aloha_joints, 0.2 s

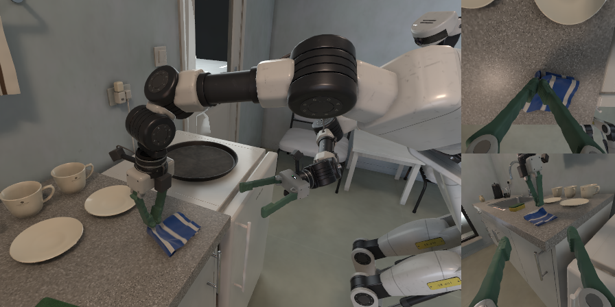R joints 88 -12 -103 84 33 -42 -129, 528 357 960, 64 76 -10, 77 -64 0, 110. L joints -34 144 35 52 -60 39 102, 717 565 969, 12 -3 -99, -14 -99 1, 0. Torso joints 383. Camera 352 959 1412, 35 -82 -45, -91 -41 4
[-0.589, 2.516, 0.607, 0.907, -1.050, 0.684, 1.775, 0.00, 1.536, -0.215, -1.798, 1.459, 0.574, -0.735, -2.253, 0.89, 0.383]

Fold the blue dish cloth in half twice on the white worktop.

[-0.626, 2.501, 0.619, 0.906, -1.011, 0.656, 1.784, 0.00, 1.536, -0.217, -1.799, 1.458, 0.574, -0.735, -2.253, 0.89, 0.383]
